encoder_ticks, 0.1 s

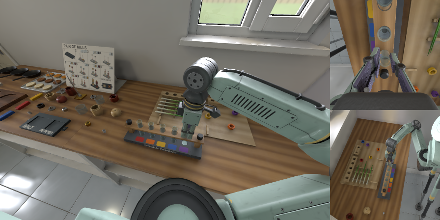R joints 73 104 -61 136 120 -99 -21, 512 -1 114, 0 0 -100, 100 0 0, 23. Torso joints 617. Base. Camera 235 20 499, 68 18 -71, 25 -97 0
2873,3229,1350,3594,3419,924,1810,23,617,0,0,2048

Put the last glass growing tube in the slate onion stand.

2874,3224,1340,3602,3408,929,1812,19,617,0,0,2048
